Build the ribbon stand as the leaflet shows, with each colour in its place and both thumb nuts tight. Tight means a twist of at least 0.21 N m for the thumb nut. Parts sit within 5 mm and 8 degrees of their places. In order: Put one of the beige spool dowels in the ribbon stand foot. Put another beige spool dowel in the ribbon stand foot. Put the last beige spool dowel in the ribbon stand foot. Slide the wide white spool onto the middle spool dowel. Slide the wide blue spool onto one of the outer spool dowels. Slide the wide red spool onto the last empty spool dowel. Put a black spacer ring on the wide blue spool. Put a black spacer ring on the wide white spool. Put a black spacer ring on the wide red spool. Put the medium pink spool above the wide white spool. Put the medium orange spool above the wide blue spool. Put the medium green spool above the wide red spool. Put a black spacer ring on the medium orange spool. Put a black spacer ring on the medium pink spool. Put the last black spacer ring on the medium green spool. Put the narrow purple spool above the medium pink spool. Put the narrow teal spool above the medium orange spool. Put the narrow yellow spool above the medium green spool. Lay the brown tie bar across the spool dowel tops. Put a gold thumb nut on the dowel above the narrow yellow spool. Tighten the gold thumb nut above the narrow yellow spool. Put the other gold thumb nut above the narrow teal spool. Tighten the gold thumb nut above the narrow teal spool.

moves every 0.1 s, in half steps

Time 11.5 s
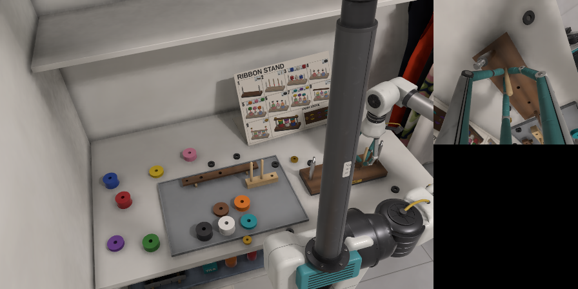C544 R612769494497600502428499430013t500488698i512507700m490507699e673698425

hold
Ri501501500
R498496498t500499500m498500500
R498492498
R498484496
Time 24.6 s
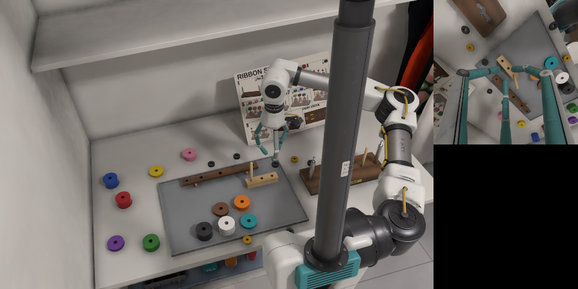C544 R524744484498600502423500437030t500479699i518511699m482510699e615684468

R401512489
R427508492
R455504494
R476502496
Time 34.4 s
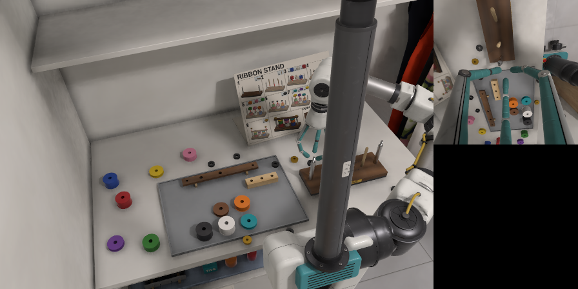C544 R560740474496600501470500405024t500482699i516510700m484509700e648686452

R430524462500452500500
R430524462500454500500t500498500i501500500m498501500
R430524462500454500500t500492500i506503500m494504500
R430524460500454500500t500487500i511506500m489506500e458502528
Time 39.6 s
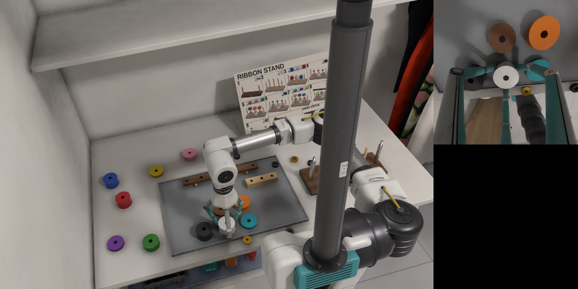C544 R493779431499600496595499470049t500470698i527516699m473516699e571702471

R502468500t500520495
R508440501
R529420510t500519495i473485491
R558414521
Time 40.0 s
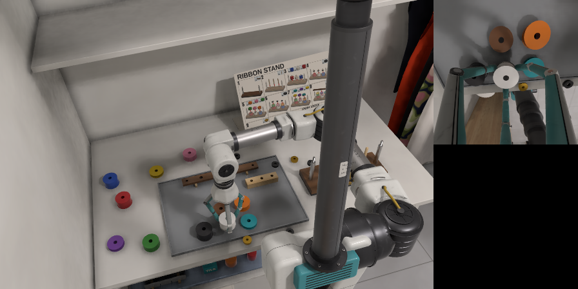C544 R494771432499600496595500470049t500470698i527516699m473516699e573698471

R587422533m526485492
R608436543
R620450544
R624462545
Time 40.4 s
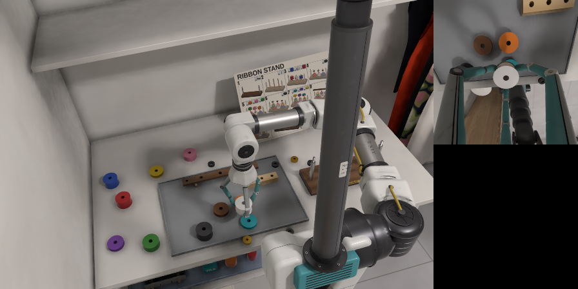C544 R510760438499600496595500470049t500470698i527516699m473516699e591693473

R627468547
R627472549500502498500
R625470549
R625470547
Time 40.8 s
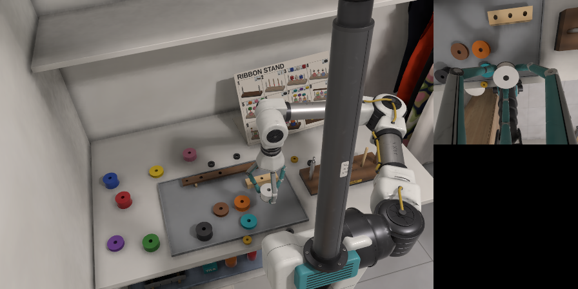C544 R531755447499600496595500469049t500470698i527516699m473516699e615692469

R625468547e636494448
R623468549e631494440
R623468549e627492433
R625468549e618500427
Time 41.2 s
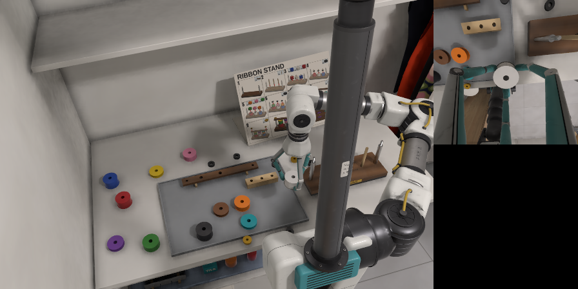C544 R552750456499600496595500469049t500470698i527516699m473516699e637691460

R625468549e610502424
R625468547
R625468547
R625470547
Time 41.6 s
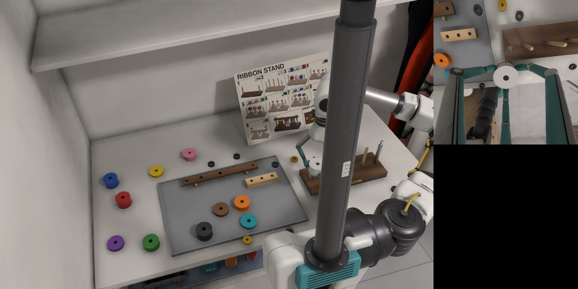C544 R570746463499600496595500469049t500470698i527516699m473516699e654691448

R627472547
R623474547
R612480542
R593488536
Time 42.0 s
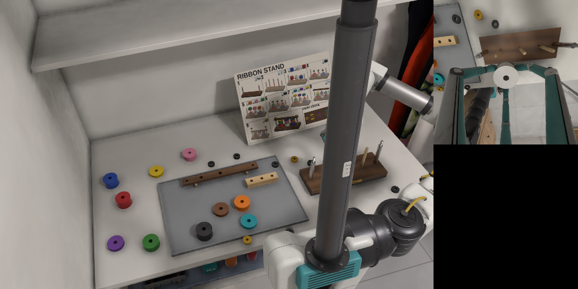C544 R593741472499600496595500469049t500470698i527516699m473516699e665692436

R568496524502502498500
R541502514
R521504506
R506504501
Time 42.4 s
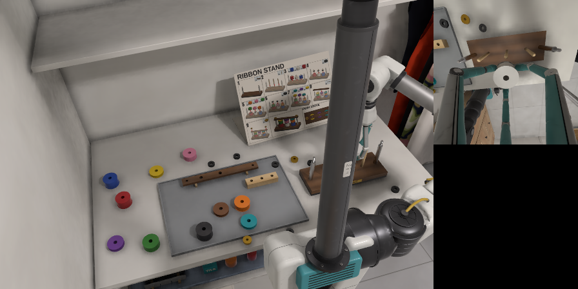C544 R603741476499600496595500468049t500470698i527516699m473516699e669693431

hold
R498500498
R498500498
hold
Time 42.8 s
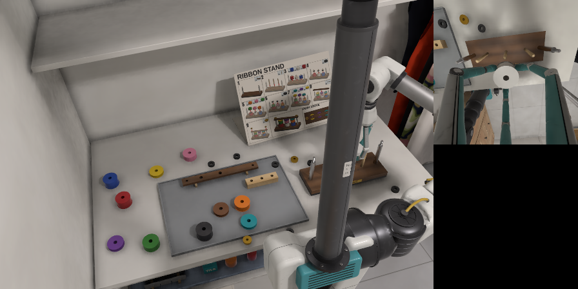C544 R603742476499600496595499468049t500470698i527516699m473516699e669693431

hold
Rt500518496i473485491m527485491
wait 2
R495496512
R492496527
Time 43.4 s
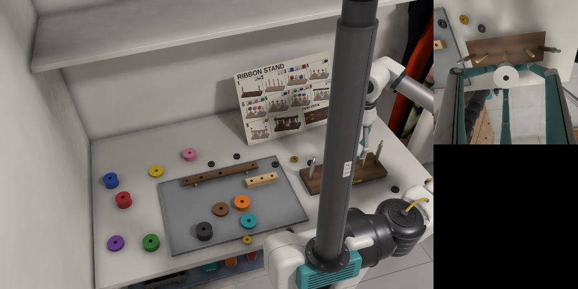C544 R603742477499600496595499468049t500470698i527516699m473516699e669693431

R489500537e484494521
R489504537
R492508529
R493512517
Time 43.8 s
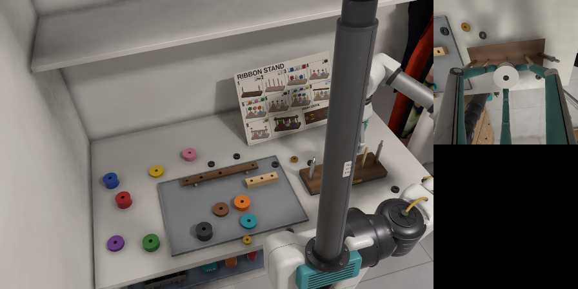C544 R602743483499600496595499468049t500470698i527516699m473516699e666692435

R497516508
R498518502
R498516500
R498514498i474486491m526485491
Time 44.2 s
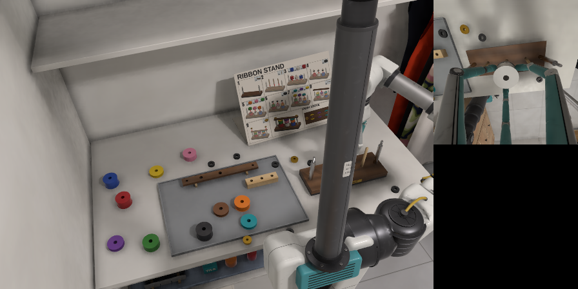C544 R601746485499600496595499468049t500470698i527516699m473516699e666693435

hold
hold
hold
hold
R498518498
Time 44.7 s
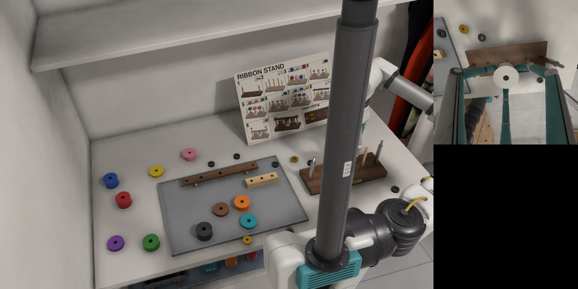C544 R601748485499600496595499468049t500470698i527516699m473516699e666694435

R498538498
R498564498
R500578500
R500588500
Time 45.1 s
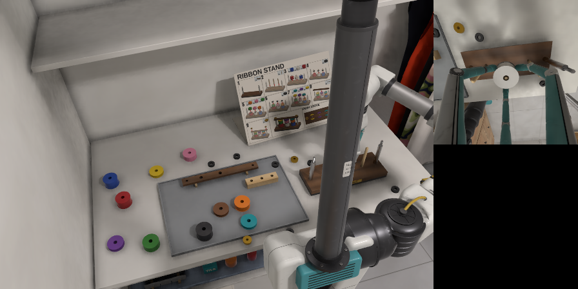C544 R601755485500600496595499468049t500470698i527516699m473516699e666696434

R500588498
R498576498
R498562496t500513497i480489494m520488494
R498540496t500504499i493496498m507496498
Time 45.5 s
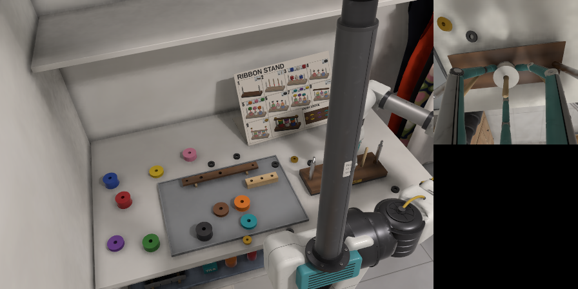C544 R602770485500600496595499468049t500470698i527516699m473516699e667700433

R498522496t500499500i501500500m499500500
Rt500499500
Rt500498500i501500500m498500500
Rt500497500i500501500m498501500
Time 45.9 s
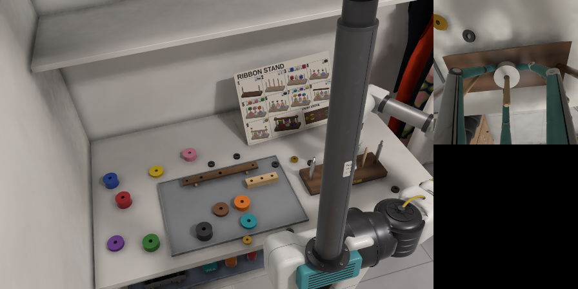C544 R601773485500600496595499468053t500468698i530517699m472517699e667701433

Rt500494500i504502500m495503500
Rt500493501i506503500m494503500
Rt500494501
Rm497501501
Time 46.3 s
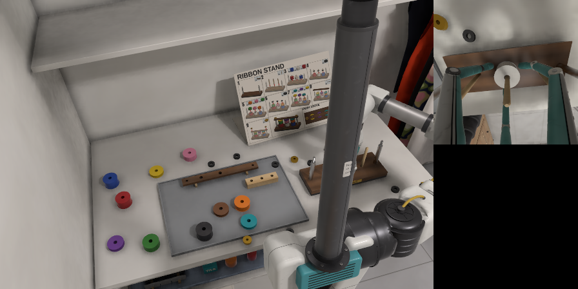C544 R601773485499600496595499468067t500460699i535520699m466520699e667701433

R498496498
R498492498
R498474498
R498446498
R498414498e502476500
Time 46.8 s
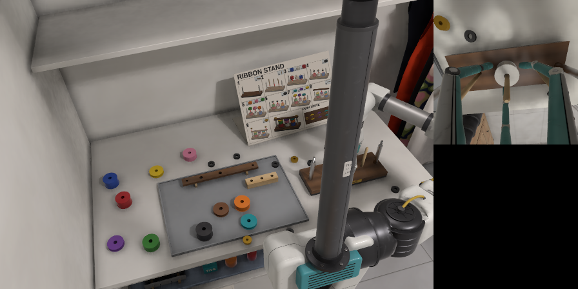C544 R601770485499600496595499468070t500459699i536521699m464520700e667700433

R500388498e500468502
R504384500500506500500
R508396501500520500500
R514418505498532500500t500496501i503501501m497502500
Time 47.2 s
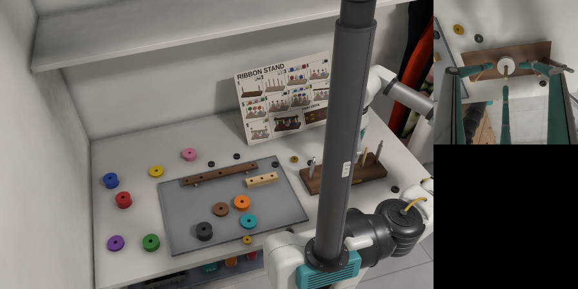C544 R602753485499600497594500465070t500459699i536521699m464520700e667695434

R525436510498542500500
R534450517498544500500t500498500i502501500
R542460520500546500500
R548472522500546498500
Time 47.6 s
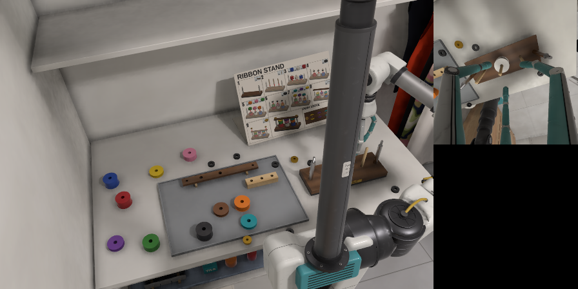C544 R606744487497600496582500443076t500456700i539522699m462522700e667693434

R552480524500546498500
R554486525500546498500
R557486527502544500500
R563486531502540500500
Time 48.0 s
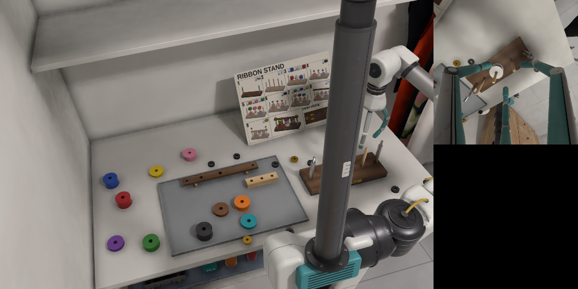C544 R613741492497600497565499424076t500456699i539522699m462522700e668693432

R573484536502530500500
R576484538500520500500
R571484536
R554486525
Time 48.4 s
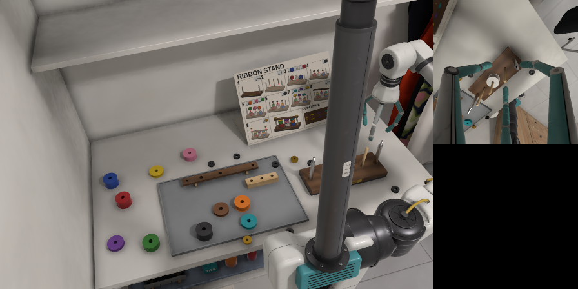C544 R624739498496600497553500415076t500456699i539522699m462522700e669693431

R531492513
R512494503
hold
hold
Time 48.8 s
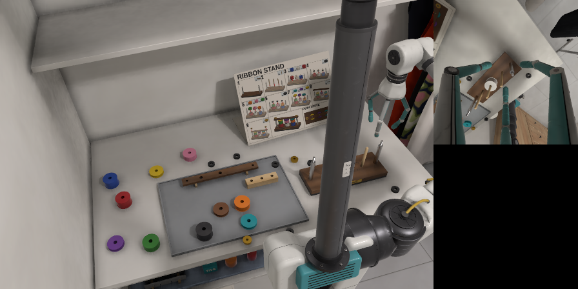C544 R629738500496600497553500415076t500456699i539522699m462522700e669692431

hold
R498498498 B500499500
B500491500
B500478500
B500463500
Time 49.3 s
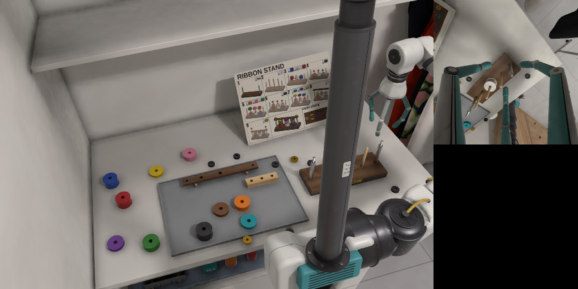C544 R631737501497600498553500415076t500456699i539522699m462522700e673692432

B500454500
B500453500
B500460500
B500474500
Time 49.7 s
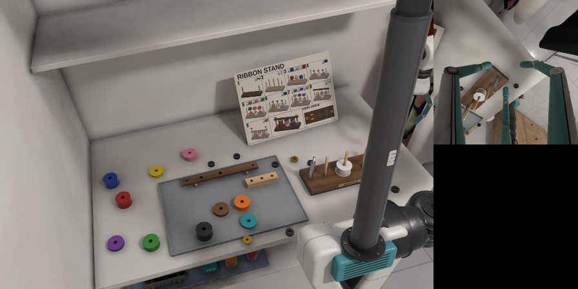C544 R652739506496600497553500415076t500456699i539522699m462522700e691693436

B500490501
B500498508
B500495521
B499487535
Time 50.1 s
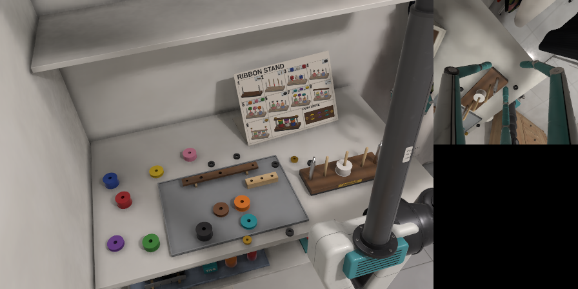C544 R651738508496600498555500416076t500456699i539522699m462522700e692692441

B499479548
B499473559
B500470567
B500470573
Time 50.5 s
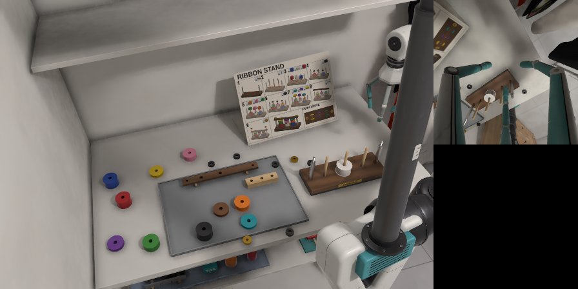C544 R634738523497600497568500427076t500456699i539522699m462522700e686693462

B500470577
B500471577
B501472574
B501474567
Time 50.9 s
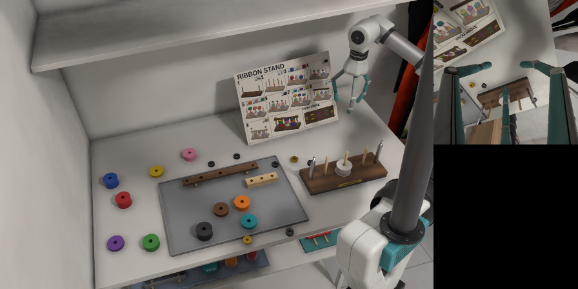C544 R611738535497600496581500442076t500456699i539522699m462522700e672692489

B500477559
B499481549
B499486536
B500491522
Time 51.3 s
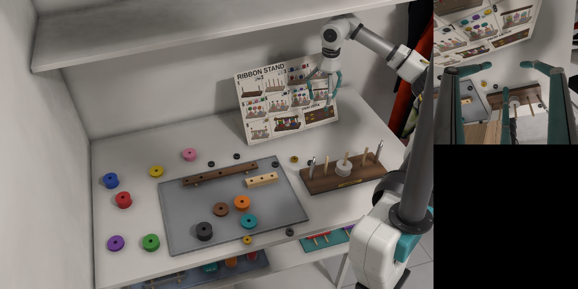C544 R590738542498600496590500455076t500456699i539522699m462522700e659692505

hold
B500499502
B500501502
B501500504
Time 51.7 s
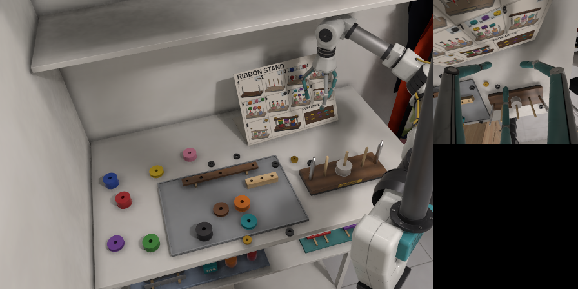C544 R586738543498600496591500458076t500456699i539522699m462522700e657692507

B501500506
B502500508
B502500510
B502500512
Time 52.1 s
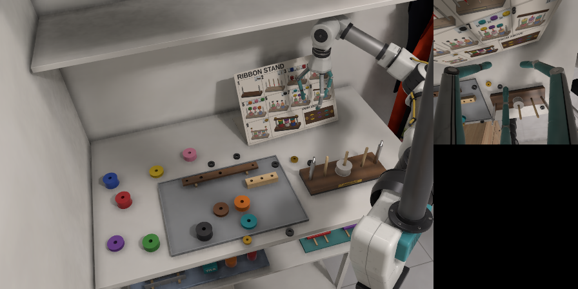C544 R582738543498600496592500460076t500456699i539522699m462522700e654692508

B503500514
B503500515
B503500515
B503500516
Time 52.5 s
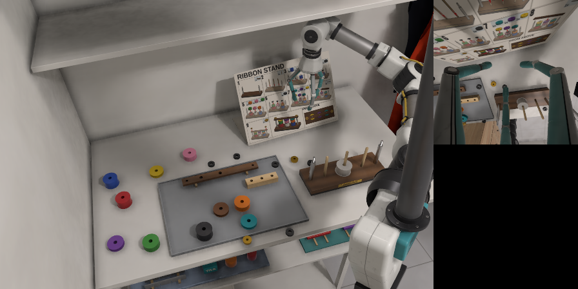C544 R573738543499600496593500464076t500456699i539522699m462522700e647692511

B504500517
B504500518
B504500518
B504500518
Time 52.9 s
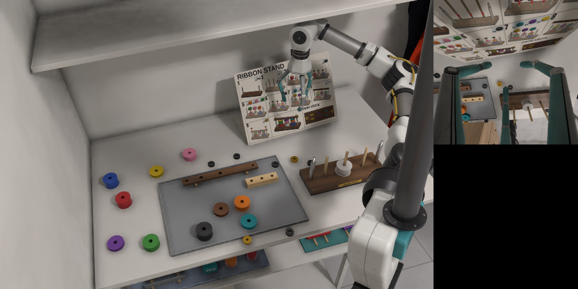C544 R563738543499600496595500469076t500456699i539522699m462522700e639692515

B504500518
B503500518
B503500517
B503500516
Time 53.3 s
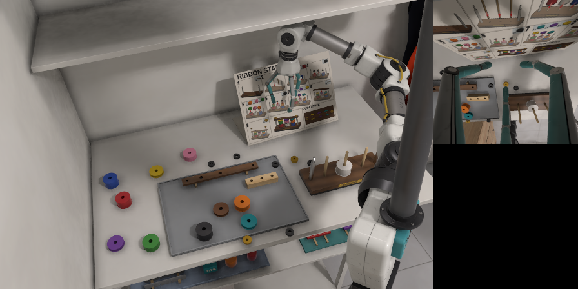C544 R553738542499600496597500474076t500456699i539522699m462522700e630692518

B504500515
B503500515
B503501513
B502501512
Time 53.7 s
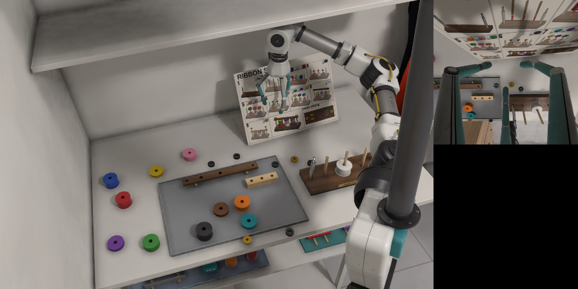C544 R545738541499600495598500478076t500456699i539522699m462522700e623692520

B502500510
B502500509
B502500507
B501500505
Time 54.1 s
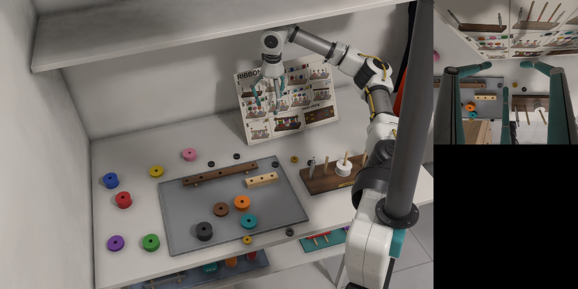C544 R540738540499600496598500480076t500456699i539522699m462522700e618692521

hold
hold
hold
hold
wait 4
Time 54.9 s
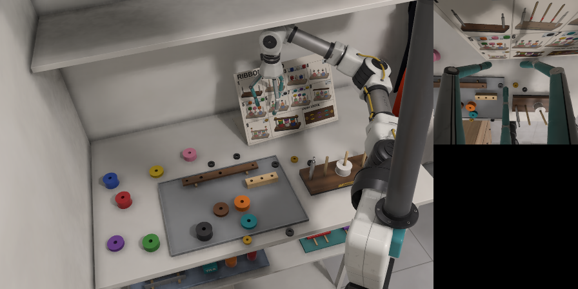C544 R539738539499600496598500481076t500456699i539522699m462522700e618692521

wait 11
B500500501
B498500509
B496500523
B493499538
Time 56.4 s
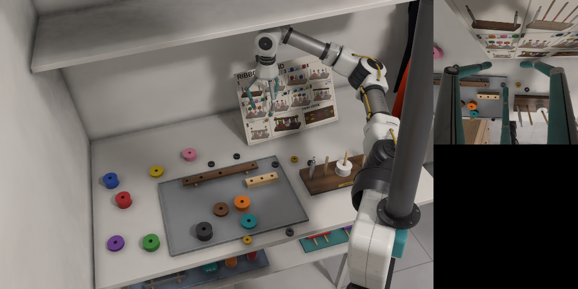C544 R535738538499600495599500484076t500456699i539522699m462522700e614692522

B490499551
B488498562
B487498570
B486498574
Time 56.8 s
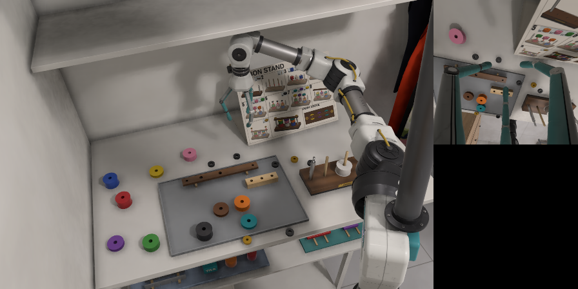C544 R509738521500600495600500504076t500456699i539522699m462522700e593692522

B486498574
B487498570
B488498563
B490499554
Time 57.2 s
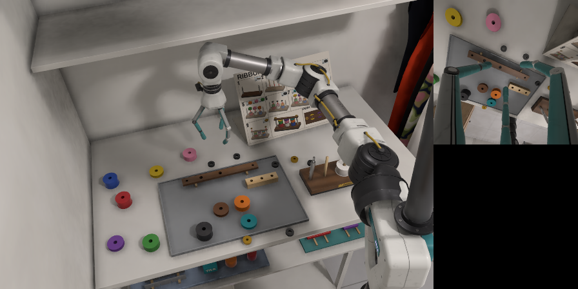C544 R487738501502600496597499523076t500456699i539522699m462522700e568692517

B493499541
B496499526
B499500512
B509500512
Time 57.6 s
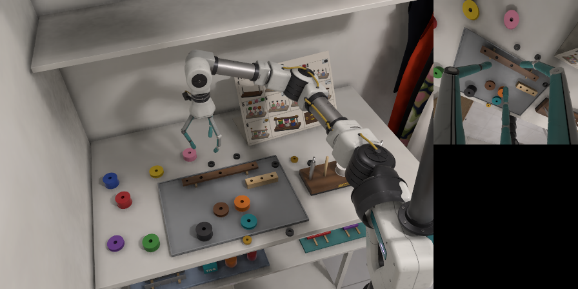C544 R480738493502600496595500530076t500456699i539522699m462522700e558692514

B523499524
B538498539
B550499552
B558499560
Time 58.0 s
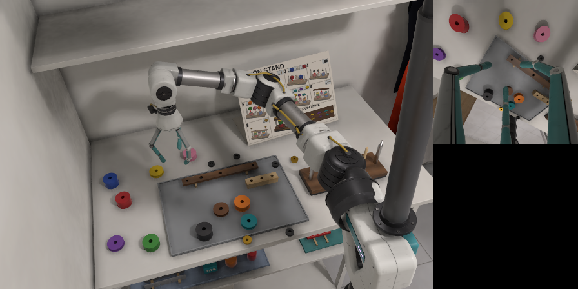C544 R449738477502600496591500542076t500456699i539522699m462522700e529692509

B559499563
B556499561
B549499553
B537499540
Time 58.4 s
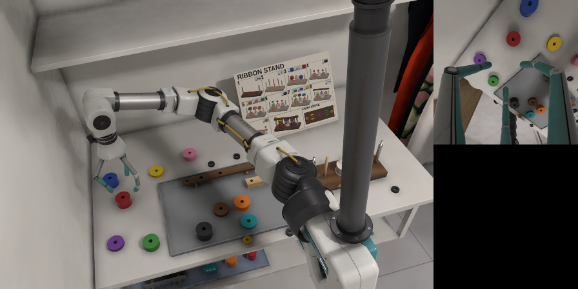C544 R411738449503600497583499556076t500456699i539522699m462522700e484692494

B522499523
hold
hold
hold
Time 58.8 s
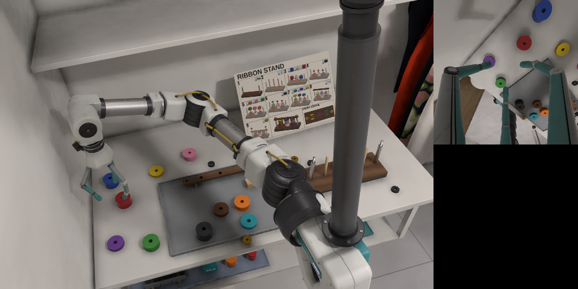C544 R407738445503600497581500558076t500456699i539522699m462522700e474692489

hold
hold
hold
hold
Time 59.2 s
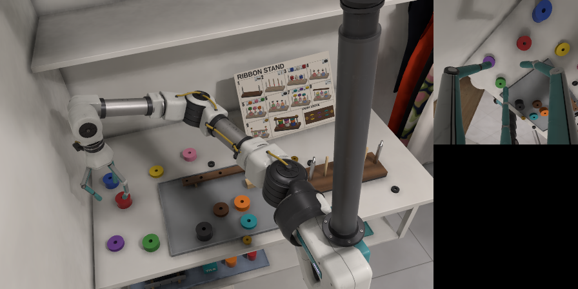C544 R407738445503600496581500558076t500456699i539522699m462522700e474692489

hold
R495502522500508500500
R487508544500516500500
R480512565500528500500
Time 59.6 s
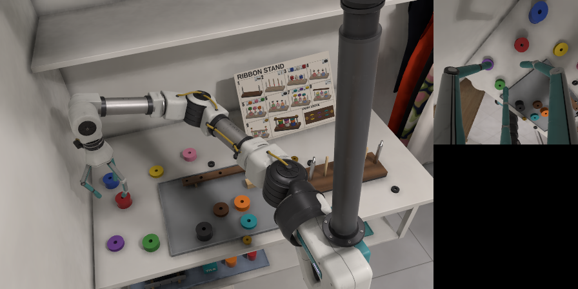C544 R405739449503600496584500554076t500456699i539522699m462522700e474693490

R478516573500536500500
R476514573500542500500
R476514571502544502500
R476514571502546502500
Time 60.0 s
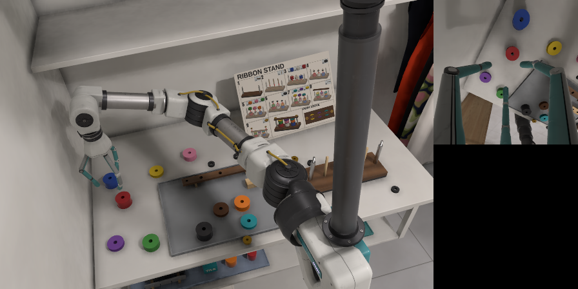C544 R400742460502600496595499533076t500456699i539522699m462522700e476693491

R478516571502546502500
R478514573502546500500
R476514573502546500500
R476516571500544500500
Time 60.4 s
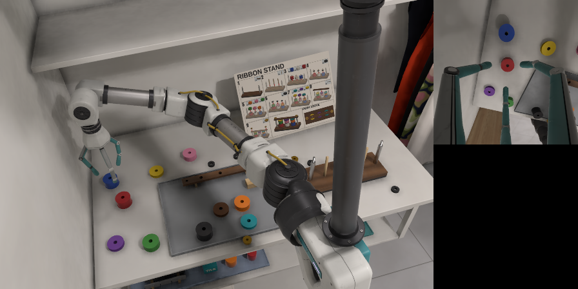C544 R396745469501600496599499510076t500456699i539522699m462522700e476694491

R474520571500544502500
R474524569502544502500
R472526565502546502500
R470534557502546500500
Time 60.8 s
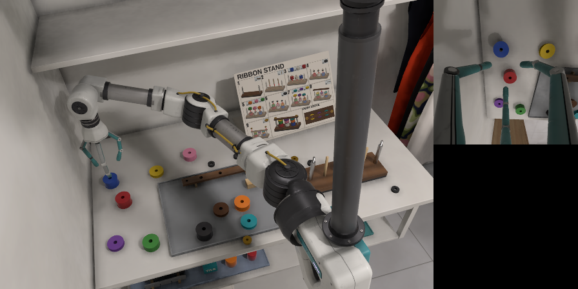C544 R390749480500600495599499484076t500456699i539522699m462522700e474694489

R469544551502544500500
R471564543502536500500
R475578533502526502500
R485582522
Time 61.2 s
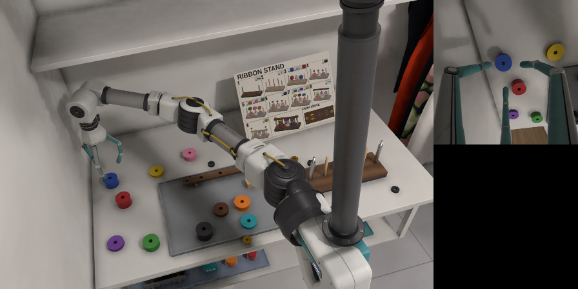C544 R383761488500600496592499462076t500456699i539522699m462522700e470696486

R492572512
R498550506
R502530502
R504514498
